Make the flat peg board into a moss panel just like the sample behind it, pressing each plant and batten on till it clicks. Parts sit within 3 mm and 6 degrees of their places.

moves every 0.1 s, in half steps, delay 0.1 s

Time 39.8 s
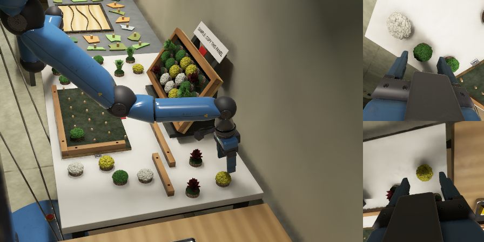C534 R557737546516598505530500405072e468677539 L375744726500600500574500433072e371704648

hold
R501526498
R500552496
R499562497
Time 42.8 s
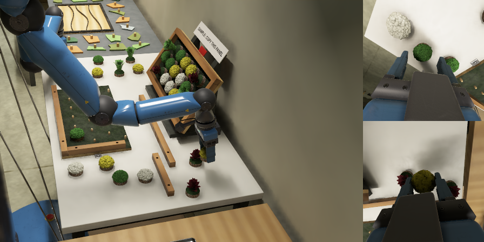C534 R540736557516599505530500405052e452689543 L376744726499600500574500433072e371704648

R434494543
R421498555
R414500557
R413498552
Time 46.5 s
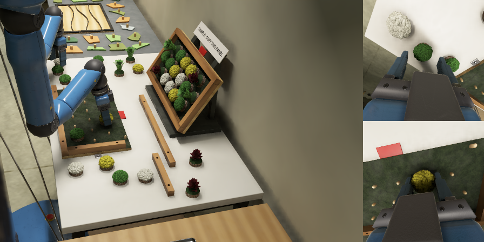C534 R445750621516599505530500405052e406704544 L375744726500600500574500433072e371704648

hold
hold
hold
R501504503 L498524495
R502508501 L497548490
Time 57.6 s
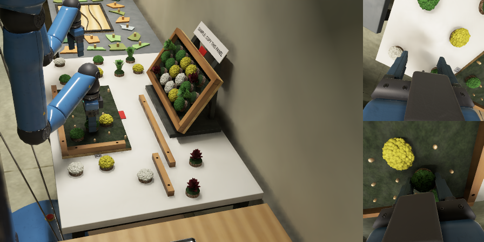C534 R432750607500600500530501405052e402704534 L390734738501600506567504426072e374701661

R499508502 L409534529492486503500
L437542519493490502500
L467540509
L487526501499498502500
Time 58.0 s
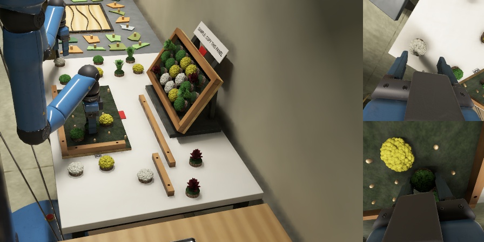C534 R432751607500600500530500405052e402704533 L373742744500600500573500432072e371700666

L496510499
hold
hold
R501504503 L500526506
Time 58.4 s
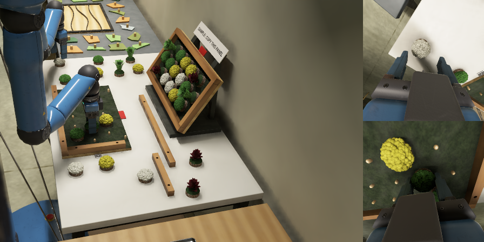C534 R432751607500600500530500405052e402704534 L372744744499600500573501432072e371700666

R501508503 L498548512
R501512503500500500500 L496548509
R499512502 L496538505500500500489
R501512503 L499528502
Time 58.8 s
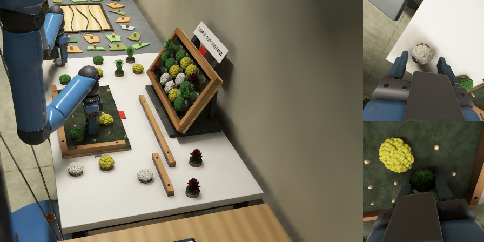C534 R432752607500600500530500405052e402704534 L372753746499600500573500432072e371700666

L501518503
L501508503
hold
L502502501500500500478
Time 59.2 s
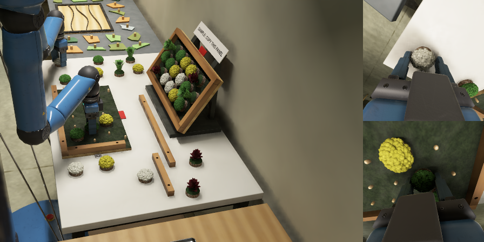C534 R432752607500600500530500405052e402704534 L372756746499600500573500432061e371700666

hold
hold
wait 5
L503502503
hold
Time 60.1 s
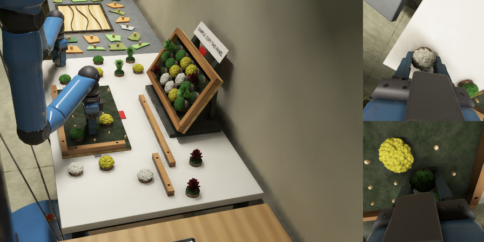C534 R432752607500600500530500404052e402704534 L372756746500600500573500432052e371700666

hold
hold
R501510503500500500515 L505472498
R501506503500500500509 L516444491500502500500
L541436477500506500500
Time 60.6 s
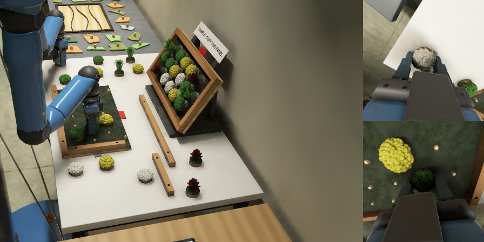C534 R432752607500600500529500404052e402704534 L373751745500600501573501432052e371700665

L566442463498508499500
L578456459500508500500
L573474460500508500500
L546488475
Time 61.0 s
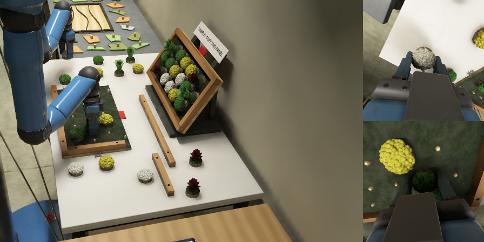C534 R432753608500600500530500404061e402704534 L387741738499600501569501428052e374702660

L516496491
hold
hold
hold
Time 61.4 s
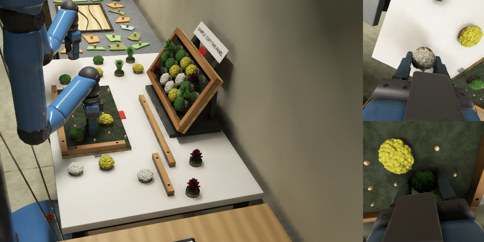C534 R432753608500600500530500404061e402704534 L391740736500600500568501427052e375702660

hold
R501500498 L499498497
R501500498 L499498497
L499498497500502500500
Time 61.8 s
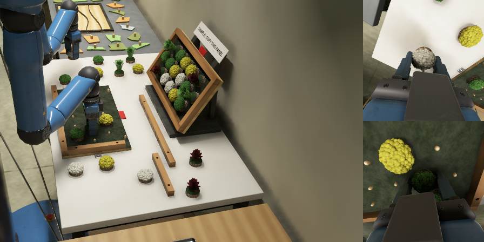C534 R432753607500600500530500404061e402704533 L390739735500600501568501427052e375702660

hold
L500500500
hold
R503484499 L509498488503502499500
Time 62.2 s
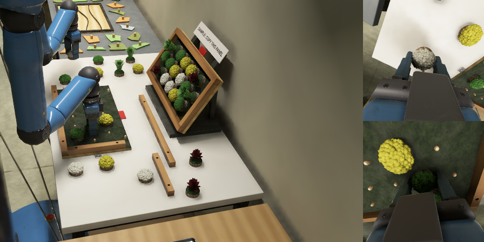C534 R432753607500600500530500404061e402704533 L390739735500600500568501426052e375702660

R506454496 L526492467505504498500
R520434482503500499513 L541492443507508498500
R544432463508500495500 L555496425504512500500
R567444449509500493500 L559498414503514499500
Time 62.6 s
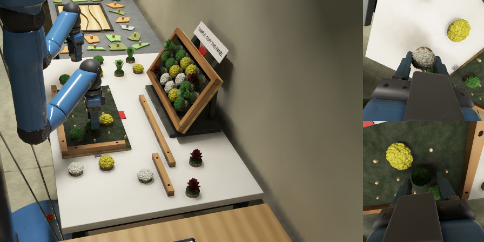C534 R438741604502600503530503405061e401704533 L399738724500600505563503423052e374704649

R581462439505500493500 L554500409501514498500
R588480433 L549502405499514497500
R593492431499500497500 L545502401499514497500
R595500427498500495500 L537500399497514497500
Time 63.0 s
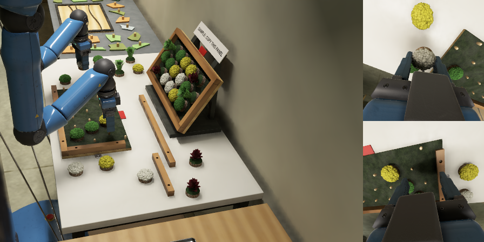C534 R456735590504600506530505405074e400704533 L410738703502600506555504416052e368704635

R592506424495500496500 L527498397496514499500
R589506425495500496500 L513498394496514500500
R590504428495500496500 L501502393495514502500
R588502429494500498500 L491502396495514502500
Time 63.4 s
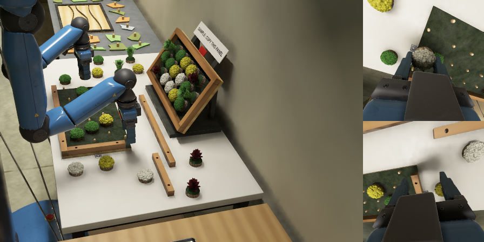C534 R476736574506600504530502405074e405704538 L413738680502600503545502411052e356702626

R586500433 L487500396494514504500
R586498433496500500500 L482502397495514502500
R586496428495500502500 L477504399497514501500
R586496426496500505500 L476510407497512501500
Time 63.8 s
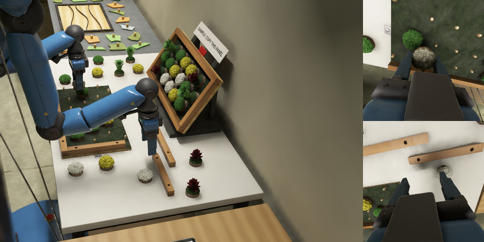C534 R495736559505600502530500405074e418703540 L409738658500600502536501407052e338697624

R588498429496500505500 L479522417497512501500
R589500431496500505500 L487534439498508499500
R586502433498500506500 L494542466498504499500
R585502434499500504500 L497542486
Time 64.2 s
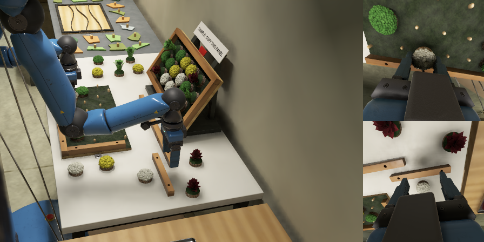C534 R514735543500600500530500405074e437698538 L406745644500600501530501405052e327693634

R586502433 L498532495
R574506441 L499522497
R554514454 L499514497
R532514474 L499510497
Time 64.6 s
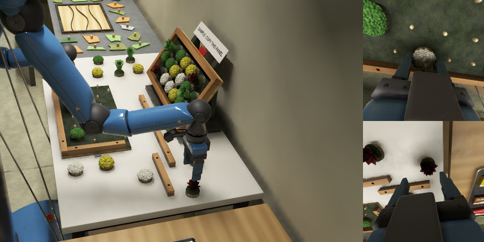C534 R529737531499600500530500405074e451691534 L406750643500600501530501405052e326692634

R513508490 L498512499
hold
L498512499
hold
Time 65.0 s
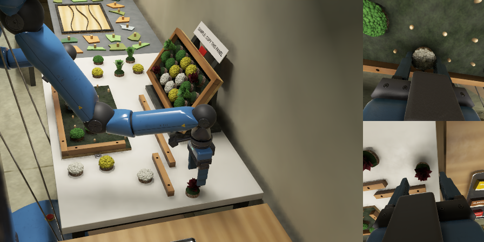C534 R531738529500600500530500405074e452690534 L406750643500600501530501405052e326692634

hold
hold
hold
R501498503 L496512499
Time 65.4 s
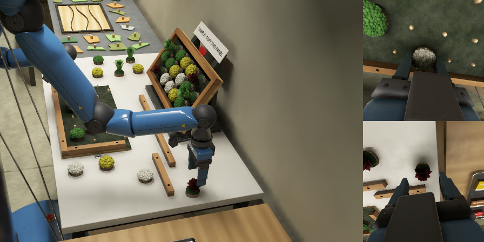C534 R531738530500600500530500405074e452690534 L406750643500600501530501405052e326692634

hold
hold
hold
L496504500
L496496500
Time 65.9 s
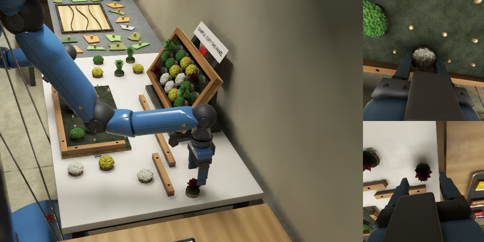C534 R531738530500600500530500405074e452690534 L406750643500600501530501404052e326692634

L496494500
hold
L496498499
hold
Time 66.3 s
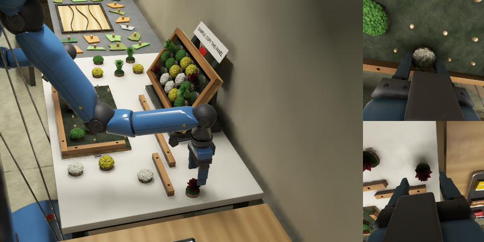C534 R531738530500600500530500405074e452690534 L406749643500600500530500405052e326692634

L496500499
hold
L500504500
L500510500
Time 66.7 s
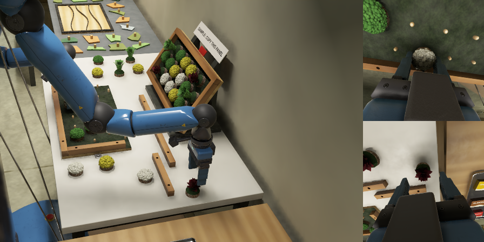C534 R531738530500600500530500405074e452690534 L405750643500600500530501404052e325692634

L500510500
L500510500
L497510501
L496508500
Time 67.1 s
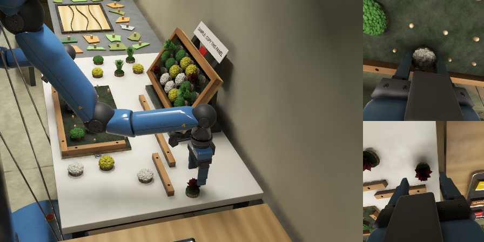C534 R531738530500600500530500405074e452690534 L405751643500600501530500404052e325692634

hold
hold
R494524500
R487548499 L498502499
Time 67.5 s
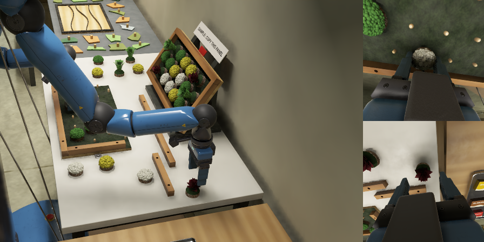C534 R531739530500600500530500405074e452690534 L405752643500600500530500404052e325692634

R489558500 L498504499
R496554500 L496508500
R499544502 L496510500
R502530501500500500488 L496510500
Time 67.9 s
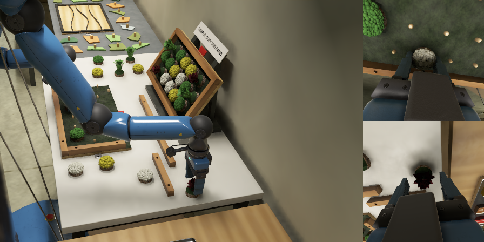C534 R529751530500600500530500405074e450691534 L405753643500600500530500404052e325692634

R502518501 L498510499
R500512500 L496510499
hold
R500502500
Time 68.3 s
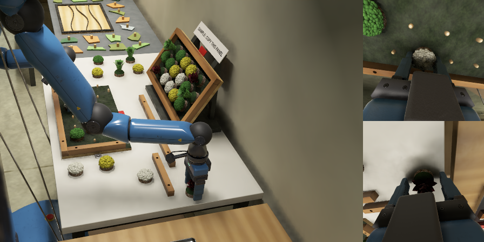C534 R529755530500600500530500405068e450691534 L405753643501600501530500405052e325692634

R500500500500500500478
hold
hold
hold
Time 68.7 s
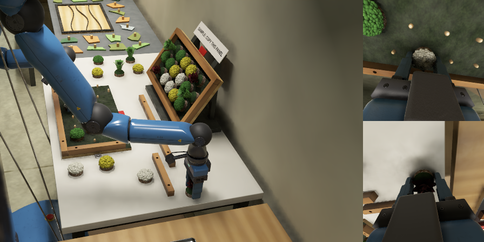C534 R529755530500600500530500405052e450691534 L405753643501600501530500405052e325692634

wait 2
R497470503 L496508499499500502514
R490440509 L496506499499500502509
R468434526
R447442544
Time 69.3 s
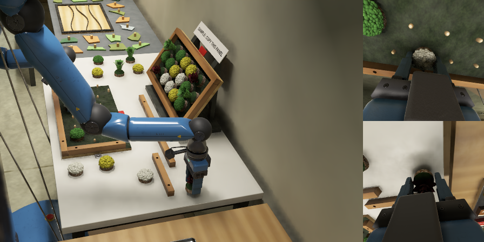C534 R528747531500600500530500405053e447693535 L405753643500600501530500405052e325692634

R436456555
R440470554
R463486535
hold
